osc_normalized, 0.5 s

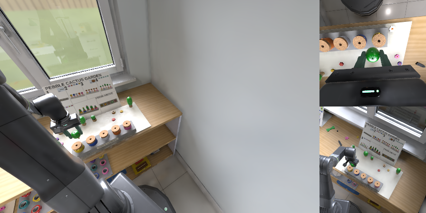R 470 -100 143, 0 -1 -100, 38 93 -1, 40. Base. Camera -120 -67 702, 43 -59 -69, -81 -59 0

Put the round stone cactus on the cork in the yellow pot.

[-0.060, 0.182, -0.086, 0.000, 0.000, 0.000, 0.44, 0.000, 0.000, 0.000]
